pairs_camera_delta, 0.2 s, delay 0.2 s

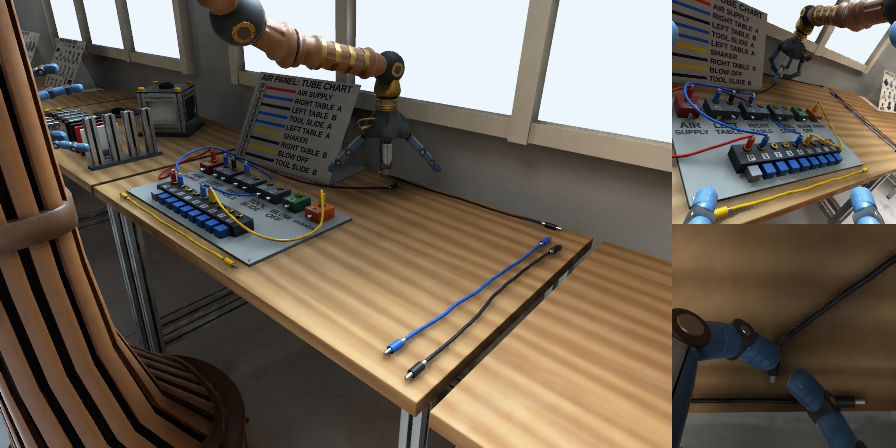R 134 -140 1318, 0 90 43, 2 -43 90, 16, tips 0 -18 163, 146 0 158, 0 18 163, -146 0 157. L -662 -279 1170, 98 -10 17, 4 -71 -70, 195, tips 0 110 179, 110 0 179, 0 -109 179, -109 0 179. Camera 505, 0 -90 -44

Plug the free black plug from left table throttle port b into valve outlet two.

R: position x=-4 y=+17 z=+12 rotation rx=+0.4 ry=-0.5 rz=-0.1 grip=+1 thumb thumb_x=+0 thumb_y=+0 thumb_z=+0 index index_x=+0 index_y=+0 index_z=+0 middle middle_x=+0 middle_y=+0 middle_z=+0 ring ring_x=+1 ring_y=+0 ring_z=+0 | L: position x=+0 y=+0 z=+0 thumb thumb_x=+0 thumb_y=+1 thumb_z=+0 index index_x=+0 index_y=+0 index_z=+0 middle middle_x=+0 middle_y=+0 middle_z=+0 ring ring_x=-1 ring_y=+0 ring_z=+0
